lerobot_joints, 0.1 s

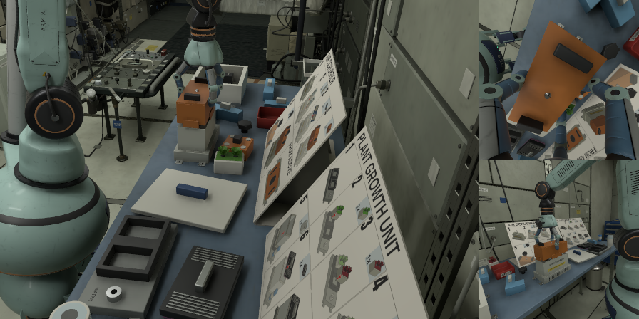R joints 8 -11 121 2 59 28, 318 -44 150, 1 0 -100, 79 -61 1, 75, tips 0 -59 147, 31 23 145, -31 24 145. Torso joints 145. Base. Camera -132 -975 573, 45 74 -51, 87 -50 3
{"j1.pos": 8.4, "j2.pos": -11.3, "j3.pos": 120.7, "j4.pos": 2.0, "j5.pos": 58.8, "j6.pos": 28.2, "grip.pos": 53, "thumb_x.pos": 0.0, "thumb_y.pos": -59.3, "thumb_z.pos": 146.7, "index_x.pos": 30.6, "index_y.pos": 23.2, "index_z.pos": 145.3, "middle_x.pos": -31.5, "middle_y.pos": 23.6, "middle_z.pos": 145.2, "t1.pos": 144.9, "forward.pos": 0.0, "left.pos": 0.0, "turn_left.pos": 0.0}

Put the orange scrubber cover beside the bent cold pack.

{"j1.pos": 8.5, "j2.pos": -13.6, "j3.pos": 116.4, "j4.pos": 2.0, "j5.pos": 65.3, "j6.pos": 28.4, "grip.pos": 43, "thumb_x.pos": 0.0, "thumb_y.pos": -42.4, "thumb_z.pos": 146.1, "index_x.pos": 26.6, "index_y.pos": 10.2, "index_z.pos": 143.3, "middle_x.pos": -28.5, "middle_y.pos": 11.6, "middle_z.pos": 144.2, "t1.pos": 145.0, "forward.pos": -0.1, "left.pos": -0.1, "turn_left.pos": 0.0}
